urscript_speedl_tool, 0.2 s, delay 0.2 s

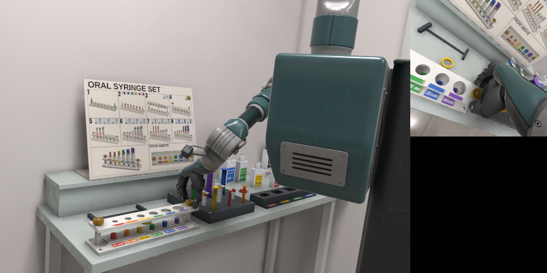R -13 336 962, 0 100 0, -60 0 80, 40, tips 15 19 124, 24 74 125, 6 74 125, -10 40 66, -22 39 60. Base. Camera 411, 1 15 99, 100 -10 0

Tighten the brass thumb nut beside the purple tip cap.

speedl(in_tool([0.000, 0.000, 0.000, 0.00, 0.00, 0.00]), a=5)
rq_move(190)
set_thumb([-0.003, -0.029, 0.009])
set_index([0.004, -0.007, 0.005])
set_middle([0.000, -0.004, 0.009])
set_ring([0.000, 0.000, 0.013])
set_little([-0.004, -0.004, 0.013])
set_base([0.000, 0.000, 0.00])
